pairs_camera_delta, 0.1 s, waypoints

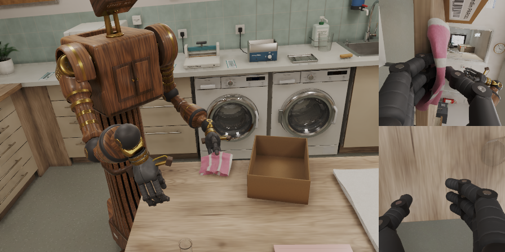R -93 226 1012, 38 84 39, -7 45 -89, 54, tips 0 -57 145, 23 14 146, 0 14 147, -23 19 146. L 127 132 1457, 12 55 -82, -9 -82 -56, 1, tips 0 10 145, 23 -11 147, 0 -8 145, -23 -11 146. Camera 827, -9 -88 -47

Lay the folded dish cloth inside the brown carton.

R: position x=+0 y=+0 z=+1 grip=+1 thumb thumb_x=+0 thumb_y=+0 thumb_z=+0 index index_x=+0 index_y=+0 index_z=+0 middle middle_x=+0 middle_y=+0 middle_z=+0 ring ring_x=+0 ring_y=+0 ring_z=-1 | L: position x=-4 y=-22 z=-24 rotation rx=+7.6 ry=+0.1 rz=-0.9 grip=-1 thumb thumb_x=+0 thumb_y=-6 thumb_z=-3 index index_x=+0 index_y=+0 index_z=+0 middle middle_x=+0 middle_y=+5 middle_z=-2 ring ring_x=+0 ring_y=+1 ring_z=+0
